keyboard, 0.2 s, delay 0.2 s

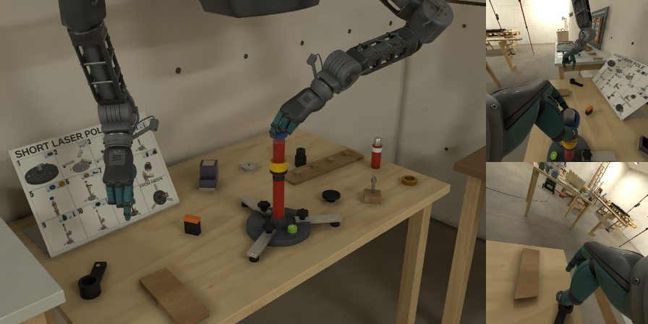R -273 592 1033, 0 100 0, 9 0 -100, 29, tips 15 16 124, 15 77 126, 6 43 74, -10 40 66. L 83 505 1266, -40 85 33, 64 0 77, 25, tips 15 -19 124, 16 -73 125, 6 -45 63, -10 -43 56. Base. Camera 805, -1 42 91, 100 2 0

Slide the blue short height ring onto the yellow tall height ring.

R> x1 L> f4 x15
